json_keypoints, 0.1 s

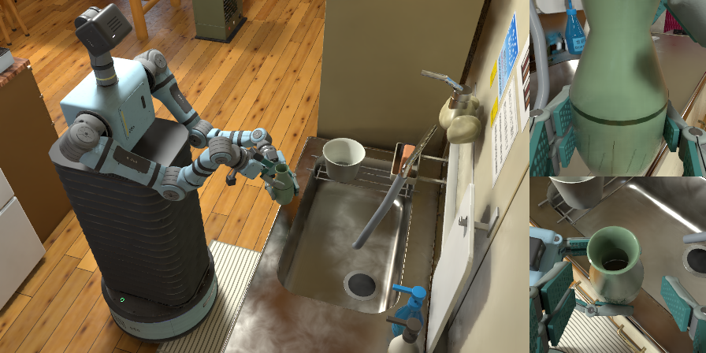R 555 -31 1014, 50 47 -73, 69 -72 0, 78. L 586 -13 936, 59 -79 -17, -80 -60 -2, 65. Camera 880 -1049 2054, -23 68 -70, 95 31 -2
{"right": {"points": [495.9, -88.1, 1101.8, 521.4, 4.2, 1014.4, 589.3, -66.5, 1014.6]}, "left": {"points": [515.4, 82.2, 956.4, 551.8, -38.0, 935.1, 620.4, 12.8, 936.8]}}

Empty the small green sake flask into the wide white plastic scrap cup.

{"right": {"points": [479.5, -129.2, 1096.5, 499.5, -35.6, 1009.1, 571.3, -102.3, 1009.1]}, "left": {"points": [522.2, 98.2, 962.3, 570.9, -16.2, 943.0, 627.9, 33.6, 940.0]}}
